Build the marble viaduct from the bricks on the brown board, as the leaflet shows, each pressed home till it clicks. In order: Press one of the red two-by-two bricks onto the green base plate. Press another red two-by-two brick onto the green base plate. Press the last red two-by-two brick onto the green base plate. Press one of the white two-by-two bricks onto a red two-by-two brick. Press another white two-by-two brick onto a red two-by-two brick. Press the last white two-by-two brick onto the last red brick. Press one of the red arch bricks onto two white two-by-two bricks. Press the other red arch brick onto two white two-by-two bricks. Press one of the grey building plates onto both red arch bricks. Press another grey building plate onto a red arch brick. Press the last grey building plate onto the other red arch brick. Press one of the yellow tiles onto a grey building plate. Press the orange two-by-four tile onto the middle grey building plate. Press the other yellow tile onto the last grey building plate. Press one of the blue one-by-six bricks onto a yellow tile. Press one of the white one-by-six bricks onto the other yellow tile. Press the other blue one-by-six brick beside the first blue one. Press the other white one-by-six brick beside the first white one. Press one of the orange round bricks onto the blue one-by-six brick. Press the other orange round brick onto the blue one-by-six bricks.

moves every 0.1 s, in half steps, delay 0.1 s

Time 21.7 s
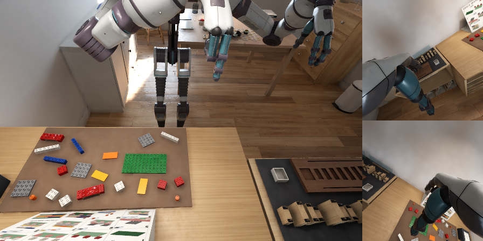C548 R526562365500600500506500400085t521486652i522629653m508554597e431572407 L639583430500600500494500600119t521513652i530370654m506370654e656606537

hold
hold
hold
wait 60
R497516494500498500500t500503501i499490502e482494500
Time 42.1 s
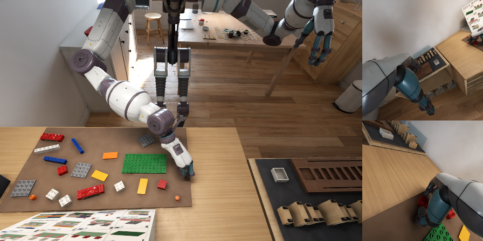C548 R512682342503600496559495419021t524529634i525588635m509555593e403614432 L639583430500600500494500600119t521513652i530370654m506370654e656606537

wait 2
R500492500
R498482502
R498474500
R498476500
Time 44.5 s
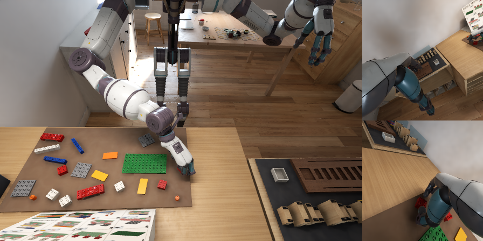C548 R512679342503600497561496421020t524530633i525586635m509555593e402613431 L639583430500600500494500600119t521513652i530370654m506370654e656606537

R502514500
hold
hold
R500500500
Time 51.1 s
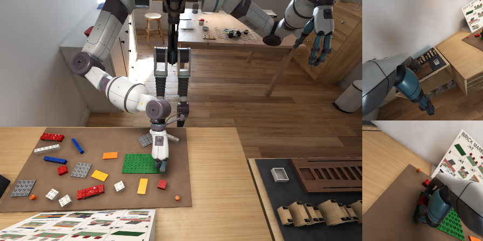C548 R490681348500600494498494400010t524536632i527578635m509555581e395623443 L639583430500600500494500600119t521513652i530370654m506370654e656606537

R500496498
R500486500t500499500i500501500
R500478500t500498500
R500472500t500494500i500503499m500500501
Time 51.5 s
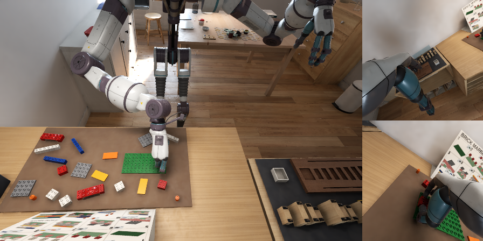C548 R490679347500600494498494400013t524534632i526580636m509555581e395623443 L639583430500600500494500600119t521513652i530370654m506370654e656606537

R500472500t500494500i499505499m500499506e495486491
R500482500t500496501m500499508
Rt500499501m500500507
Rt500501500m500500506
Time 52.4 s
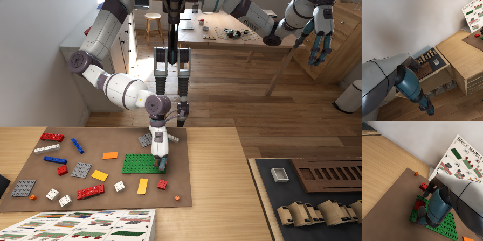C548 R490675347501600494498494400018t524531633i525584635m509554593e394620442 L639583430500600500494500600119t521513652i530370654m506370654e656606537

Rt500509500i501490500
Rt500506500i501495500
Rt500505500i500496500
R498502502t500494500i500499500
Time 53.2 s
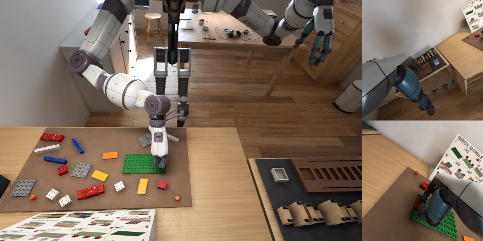C548 R490675348501600495498495400000t524541632i528568634m509554592e394621442 L639583430500600500494500600119t521513652i530370654m506370654e656606537

R500516500t500503499i500498499m500500498
R498518500t501504498i501496498m500499496
R500522500502500502500i501496499
Ri500497500m500500496
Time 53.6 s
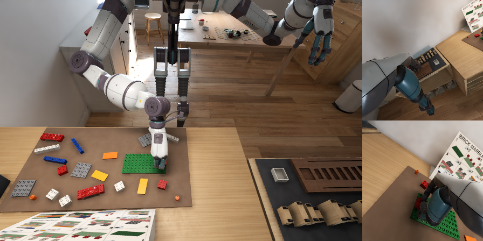C548 R490677348501600495498495400000t524545631i528568633m509554591e394621442 L639583431500600500494500600119t521513652i530370654m506370654e656606537

Rm500500496
Rm500500496
Rt500501502i500500501m500500496
R502510502498500500500t500500502
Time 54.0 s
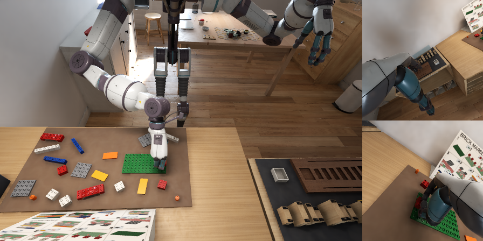C548 R489678348500600496498496400000t525547629i528565632m509554586e394622442 L639584431500600500494500600119t521513652i530370654m506370654e656606537

R502502502t499496503i499506503m500500501
R502494500t499490504i498514504m500500506
R502480498500496500500t499485504i498515503m500501508
R501468492500490500500t499486503i497517502m500500507
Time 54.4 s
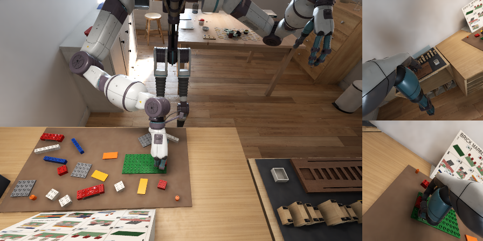C548 R490678348501600496498496400000t525544631i528570633m509554586e394622442 L639583430500600500494500600119t521513652i530370654m506370654e656606537

R501466480500474500500t499487502i497516501e482464484
R502476471500458500500t500495500i498511500e477456481
R503486463500446500500t500499499i499507500e477454481
R503498461500440500500i499503500e483456478
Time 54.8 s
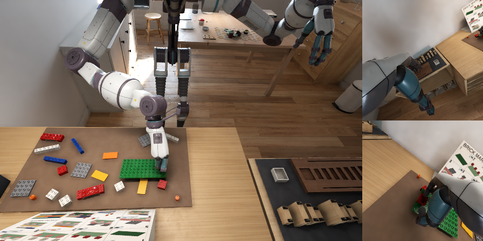C548 R490672344501600496516496401022t524529634i525589635m509554593e391616440 L639583430500600500494500600119t521513652i530370654m506370654e656606537

R503500457500438498500i500500499
R505500457502438498500i500498500
R505498459502442498500i500497500
R507498461500444498500i500496500e524462465
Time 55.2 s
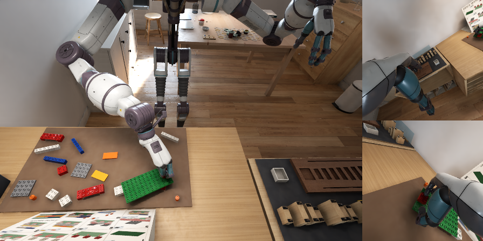C548 R491672336502600497558497418023t524530633i525591635m509554593e389606434 L639583430500600500494500600119t521513652i530370654m506370654e656606537

R505502461500446498500e536470465
R503504459500446498500i500497500e550484467
R505508463500450498500i500498500e561500470
R504510469500456498500i500498500e563506474
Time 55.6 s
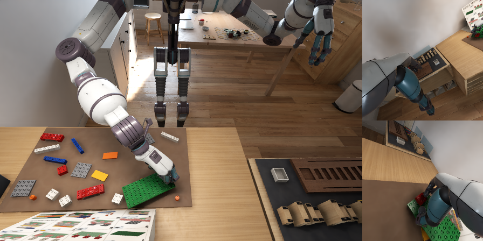C548 R492672327503600498585496448020t524530633i525587635m509554593e397600427 L639583430500600500494500600119t521513652i530370654m506370654e656606537

R503514477500466500500
R500518484500476502500
R499524490502486502500i499502502
R495526495i499503503
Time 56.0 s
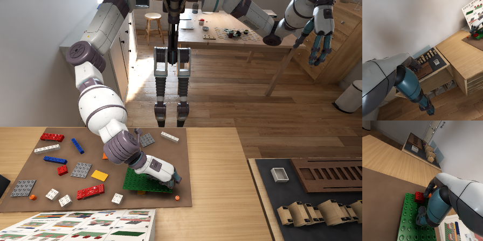C548 R494673322505600498596495472019t524530633i526584633m509554593e409601422 L639583430500600500494500600119t521513652i530370654m506370654e656606537

R494526499i499503504
Ri499501502
R500506500
Rt500500501i500499500
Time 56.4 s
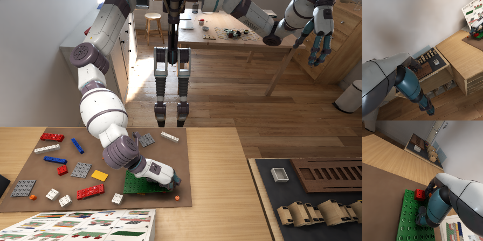C548 R493675322505600500597495474020t524530632i525587636m509554593e411602421 L639583430500600500494500600119t521513652i530370654m506370654e656606537

Ri500499500
hold
hold
hold
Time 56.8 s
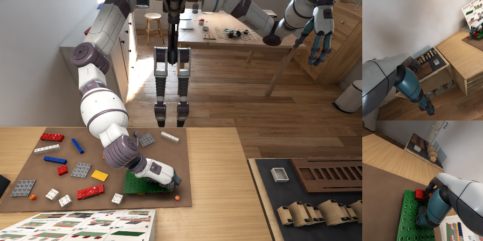C548 R493676322505600499597495474020t524530633i525586635m509554593e412602421 L639583430500600500494500600119t521513652i530370654m506370654e656606537

R498504500t500500502
R500502500
R500498500
R502496498
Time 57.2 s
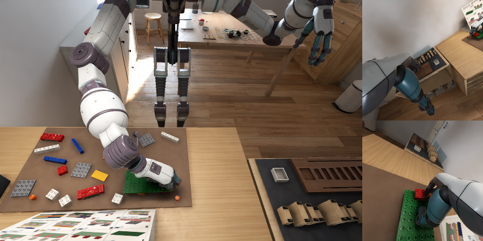C548 R493675322505600500597495474020t524530634i525586635m509554593e411601421 L639583430500600500494500600119t521513652i530370654m506370654e656606537

R501494496t501500500
R501492496t500500499
R500490498
R500488498
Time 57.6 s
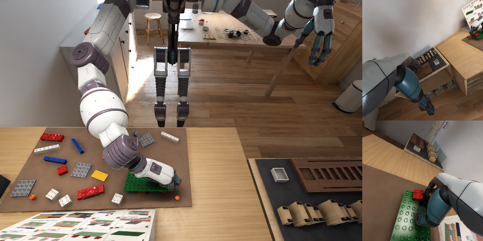C548 R493674321504600500597496474020t524530634i525586635m509554593e412601421 L639583430500600500494500600119t521513652i530370654m506370654e656606537

R500482498
R500476500
R500474500
R500476500
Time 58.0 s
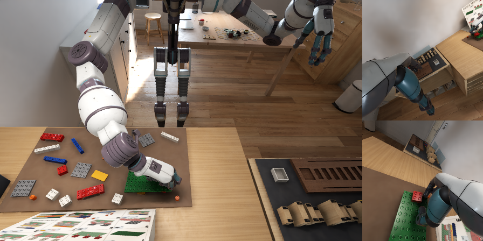C548 R493671321504600499597496474020t524530633i525586636m509554593e410599421 L639583430500600500494500600119t521513652i530370654m506370654e656606537

R500480500500500500500
R500484500
R498492500
hold
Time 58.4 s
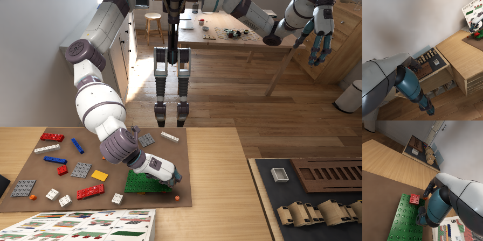C548 R493666321504600499597496474020t524530633i525586636m509554593e409598420 L639583430500600500494500600119t521513652i530370654m506370654e656606537

hold
hold
R500484500502504500500t500499500i500502500e492486497
R496468501504510499500t500495500i499505500e481480496
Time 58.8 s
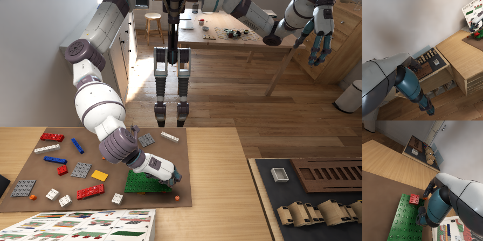C548 R493665321504600500596496474020t524530633i525586636m509554593e409598420 L639583430500600500494500600119t521513652i530370654m506370654e656606537

R488464504506524497500t500492503i499508502e461482507
R483480508506540497500t497490508i498507506
R475490509504554498500t496490514i497510513
R475496509504558498500t498491515i498508516
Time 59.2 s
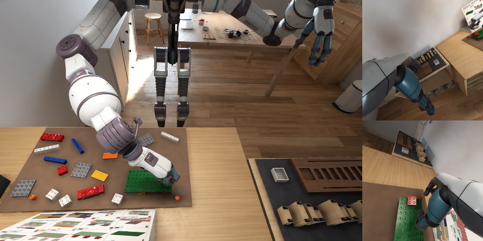C548 R490659322505600502588496453033t523521639i523595640m509554593e401594422 L639583430500600500494500600119t521513652i530370654m506370654e656606537

R475504509505560495500t502491511i499511511
R477508509503560496500t503491506i500507505
R475510511503560496500t502488502i500511501
R473510512503560494500t501489501i500512501
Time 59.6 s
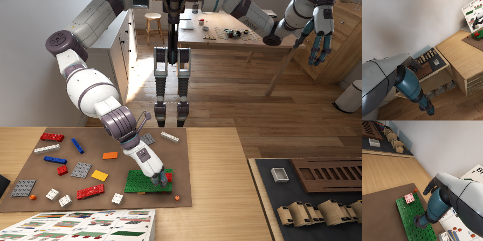C548 R485660324509600502559496419052t523509653i522608654m509554593e390593427 L639583430500600500494500600119t521513652i530370654m506370654e656606537

R473510510501560494500t501488500i500513500
R477512509501558496500t498489500i500510500e488522518
R481514509501552496500t497491499i500507499e496522515
R483514506501542496500t498494499e500522512
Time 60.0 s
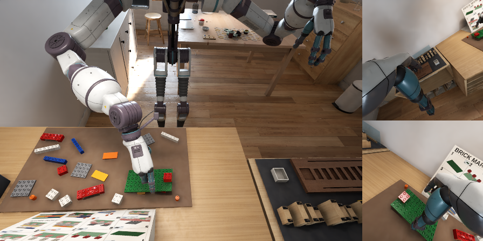C548 R480662326513599499524496403073t524495654i521622655m509554593e384597432 L639583430500600500494500600119t521513652i530370654m506370654e656606537

R486516504500530498500
R492518503500520500500t500499500
R498514502500510502500
R498512500
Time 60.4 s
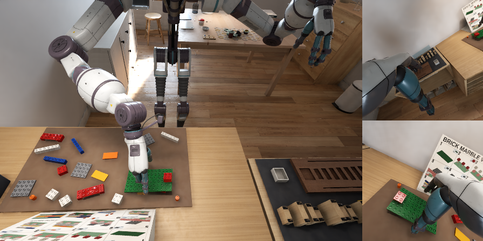C548 R477665327515599496499496400078t522490653i521622655m509554593e385601434 L639583430500600500494500600119t521513652i530370654m506370654e656606537

hold
R500506500500500500500
hold
hold
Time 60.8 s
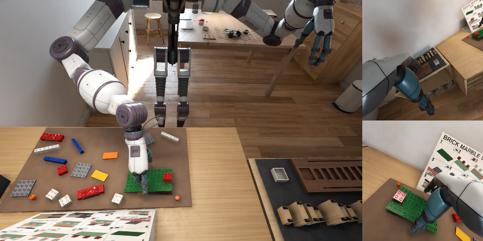C548 R477666327515599496499496400078t522490653i521622655m509554593e385602434 L639583430500600500494500600119t521513652i530370654m506370654e656606537

hold
R504514499
R508528499
R510538499
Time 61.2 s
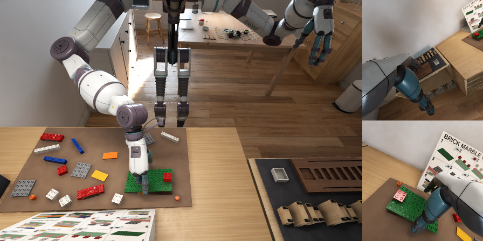C548 R478668327515599496499496400078t522490653i521622655m509554593e386603434 L639583430500600500494500600119t521513652i530370654m506370654e656606537

R508536497
R504530499
R502522500
R502512500
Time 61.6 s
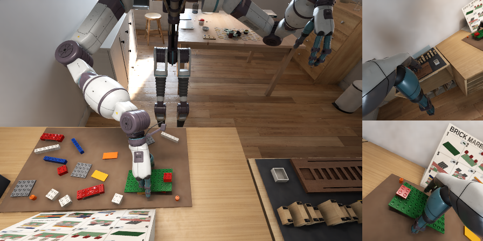C548 R479675326515599496499496400078t522490653i521622655m509554593e389606435 L639583430500600500494500600119t521513652i530370654m506370654e656606537

hold
hold
hold
Rt500505500i500499499
Rt500506500i500497499
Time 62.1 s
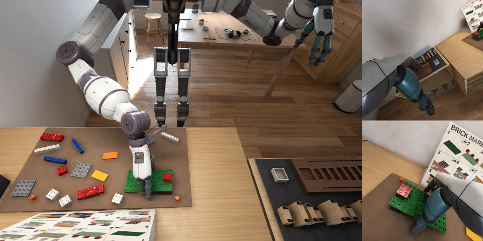C548 R479676326515599496499496400078t522490653i521622655m509554593e389607435 L639583430500600500494500600119t521513652i530370654m506370654e656606537

Rt500506500i500498499
Rt500505500
Rt500506500i500498499
Rt500506500i500495500
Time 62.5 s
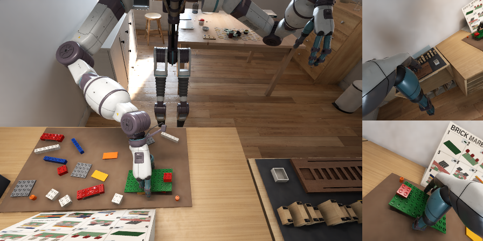C548 R479676326515599496499496400066t522499653i522618654m509554593e389607435 L639583430500600500494500600119t521513652i530370654m506370654e656606537

Rt500505500i500494500
Rt500506500i500494500
Ri500494500
Rt500506500i500493500
Rt500506500i500492500
Rt500507501i500492501
Ri500496501
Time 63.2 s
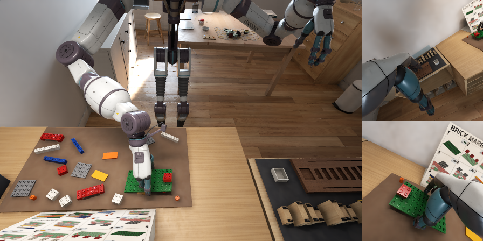C548 R479676326515599496499496400059t522504653i521612654m509554593e389607435 L639583430500600500494500600119t521513652i530370654m506370654e656606537

hold
Rt499504500i500494500
R498504500t500507500i501490501m500500497
R500500500t500508500i501489501m500499496e496494499
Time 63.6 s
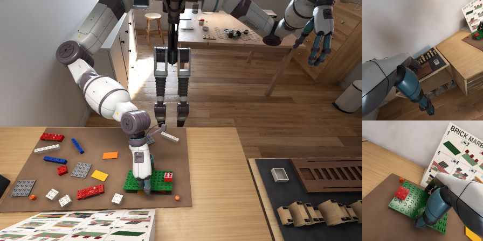C548 R479676326514599496499496400057t522506653i521612654m509554593e389607435 L639583430500600500494500600119t521513652i530370654m506370654e656606537

R500490498500500500500t500501500i500498500m500500501
R502488500501500504500t500502500i500497496
R502486500503500508500t500502498i500496492
R504482498504500514500t500504496i500495492
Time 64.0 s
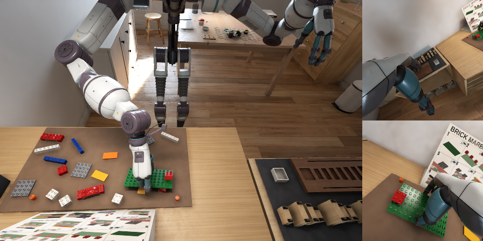C548 R479675326513599497499497400048t522510653i522603654m509554592e389606434 L639583430500600500494500600119t521513652i530370654m506370654e656606537

R504484498504500516500t500505493i501496492
R504488499504500516500t500504493i501496492
R502492500504500514500i501496492
Rt501504492i501496492
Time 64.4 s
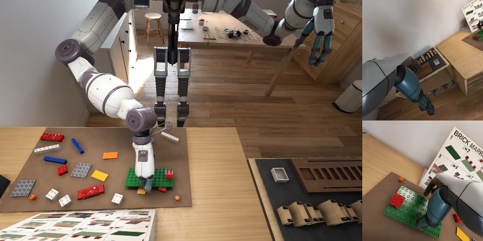C548 R479671326502600499499500400038t522517646i523595641m509554593e392603430 L639583430500600500494500600119t521513652i530370654m506370654e656606537

Rt502505490i501496495
Rt502505491i501496497
Rt501505494i500496500
Rt501504497i501495500
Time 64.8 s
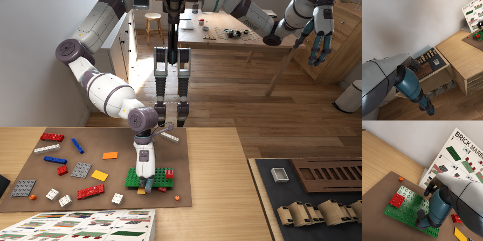C548 R479671326500600500499500400029t524522635i525590635m509554593e394602429 L639583430500600500494500600119t521513652i530370654m506370654e656606537

Rt500503498i500495500
Rt500503499i501495500
Ri501495500
Rt500505500i500495500
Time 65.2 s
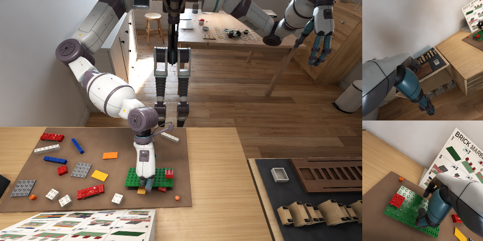C548 R480671326500600500499500400023t524526633i525585635m509554593e394602429 L639583430500600500494500600119t521513652i530370654m506370654e656606537

Ri500495500
Rt500504500i500495500
Rt500504500i501495500
Rt500504500i501495500
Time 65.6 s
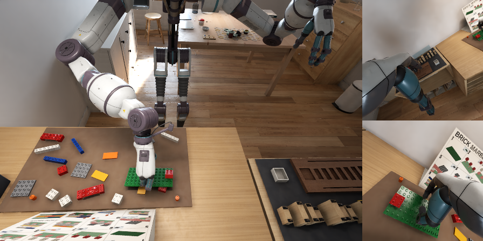C548 R480671326500600500499500400014t524532633i526578635m509554593e394602429 L639583430500600500494500600119t521513652i530370654m506370654e656606537

Rt500504500i501495500
Rt500504500i500495500
Rt500504500i500495500
Rt500504500i500495500
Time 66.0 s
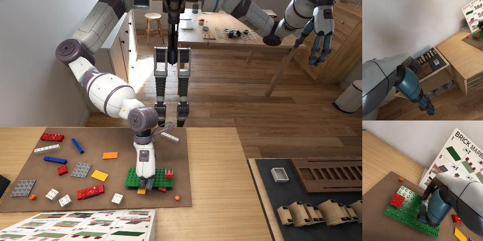C548 R480671326500600500499500400007t524536633i527573635m509554593e394602429 L639583430500600500494500600119t521513652i530370654m506370654e656606537

Rt500504500i501495500
Rt500505500i501495500
Rt500505500
Ri499504500
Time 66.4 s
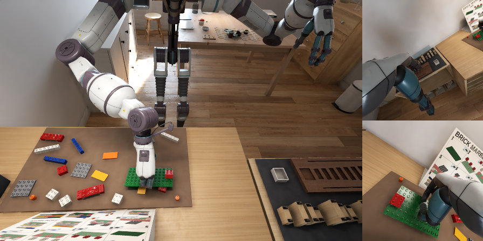C548 R480671326500600500499500400000t524542633i528566635m509554593e394602429 L639583430500600500494500600119t521513652i530370654m506370654e656606537

R500494502t500499500i498510500
R500486502502500500500t500494500i498513500
R500482502504500499500t500490500i499513500
R500482502506498501500t500489500i499512500
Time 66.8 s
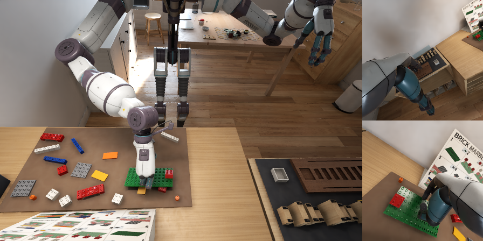C548 R480670327500600501499501400002t524542633i527574635m509554593e393602429 L639583430500600500494500600119t521513652i530370654m506370654e656606537

R501482504506498501500t500489500i499511500
R502482504506500499500t500490501i498511500
R502488504506500499500t498489506i497510506
R502492504506500499500t496488512i497507509
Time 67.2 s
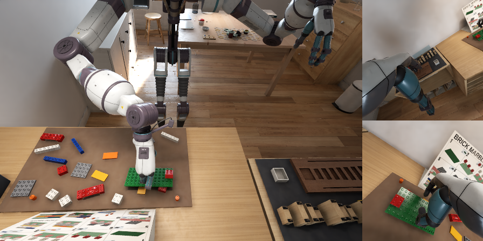C548 R480666328500600505500505400025t524527634i525591636m509554593e393600428 L639583430500600500494500600119t521513652i530370654m506370654e656606537

R501494504508500501500t497488515i497510515e501488494
R501498506508498501500t499491513i498510513e501488494
R501498504506498499500t503492508i500508508
R501500504504500499500t502489504i500510503
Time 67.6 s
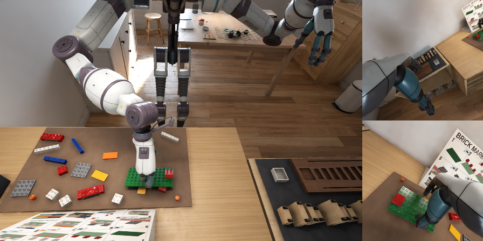C548 R480665329500600510501510400045t521514649i521603651m509554593e394598427 L639583430500600500494500600119t521513652i530370654m506370654e656606537

R501500504504500499500t502488501i500511501
R501500504504500499500t502489500i500512500
R500500502t499488500i500509501
R500500502502500502500t498490500
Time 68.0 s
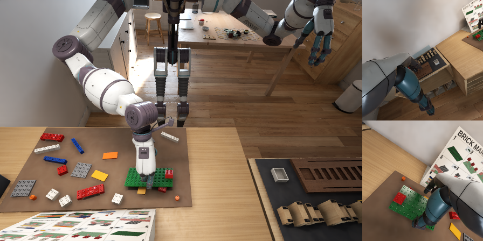C548 R480665330501599513501513401064t524501653i521616654m509554593e394598427 L639583430500600500494500600119t521513652i530370654m506370654e656606537

Rt497493499i500506499
hold
hold
Rt500499500
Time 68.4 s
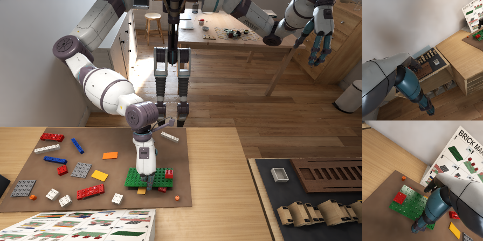C548 R480665330500599514501514401077t521491653i521622655m509554593e394597426 L639583430500600500494500600119t521513652i530370654m506370654e656606537

hold
R500512500
R500530498
R500540498
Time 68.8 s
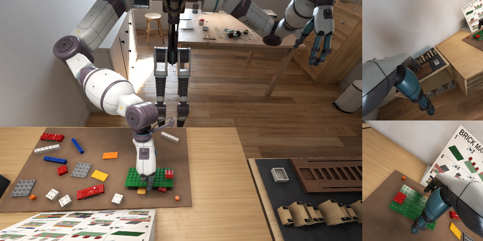C548 R480666330500599514501514401078t521490653i521621655m509554593e395598426 L639583430500600500494500600119t521513652i530370654m506370654e656606537

R500536498500500498500
R500526502
R499520506
R501510508
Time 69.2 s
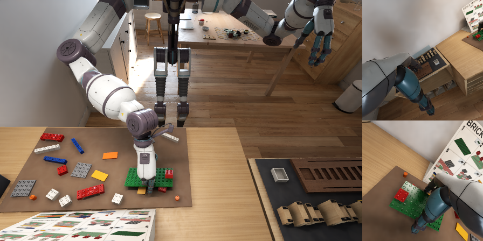C548 R480673330501599514501514401078t521490653i521621655m509554593e396601427 L639583430500600500494500600119t521513652i530370654m506370654e656606537

R501506510
R500502512
R500502514
R499498510
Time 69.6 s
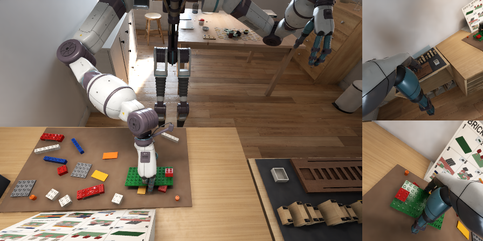C548 R480674332501599514501514401078t521490653i521621655m509554593e395602429 L639583430500600500494500600119t521513652i530370654m506370654e656606537

R499494504
R500492502
R501492504e498490496
R501496504
